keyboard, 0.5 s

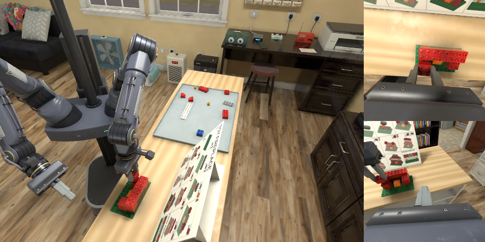R -371 638 340, 74 53 -41, -49 0 -87, 0. L -189 679 454, 0 100 0, -32 0 -95, 31. Base. Camera 765, 0 66 75, 100 0 0

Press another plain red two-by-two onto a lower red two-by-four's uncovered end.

L> d1 f7 x30
